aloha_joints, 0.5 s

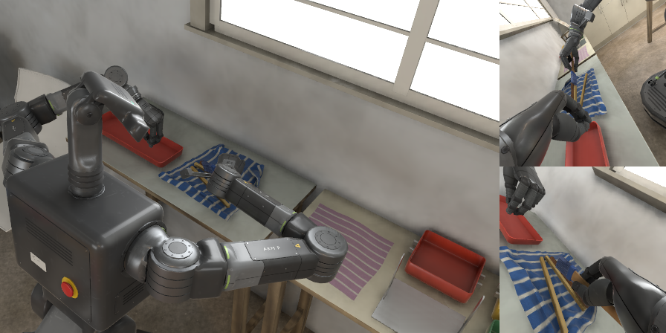R joints 86 39 -84 127 26 -64 71, 497 -11 867, 32 22 -92, 82 43 39, 0, tips 30 50 120, 24 59 127, 7 44 122, -10 43 56, -22 42 51. L joints 70 64 -48 99 113 -79 -49, 469 261 883, 0 -11 -99, -17 98 -11, 0, tips 16 -44 123, 24 -50 125, 7 -49 125, -10 -43 56, -22 -42 51. Torso joints 179. Base. Camera -319 -608 1757, 65 41 -64, 58 -81 7
[1.224, 1.115, -0.836, 1.733, 1.974, -1.379, -0.858, 0.00, 0.016, -0.044, 0.123, 0.024, -0.050, 0.125, 0.007, -0.049, 0.125, -0.010, -0.043, 0.056, -0.022, -0.042, 0.051, 1.506, 0.679, -1.473, 2.211, 0.459, -1.116, 1.241, 0.00, 0.030, 0.050, 0.120, 0.024, 0.059, 0.127, 0.007, 0.044, 0.122, -0.010, 0.043, 0.056, -0.022, 0.042, 0.051, 0.179, 0.000, 0.000, 0.000]

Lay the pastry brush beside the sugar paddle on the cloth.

[1.223, 1.115, -0.837, 1.733, 1.975, -1.378, -0.859, 0.00, 0.017, -0.055, 0.119, 0.022, -0.043, 0.123, 0.006, -0.043, 0.122, -0.011, -0.043, 0.056, -0.021, -0.042, 0.050, 1.452, 0.595, -1.484, 2.066, 0.327, -0.981, 1.256, 0.00, 0.018, 0.080, 0.100, 0.019, 0.033, 0.115, 0.005, 0.039, 0.118, -0.010, 0.043, 0.057, -0.021, 0.041, 0.051, 0.179, 0.000, 0.000, 0.000]
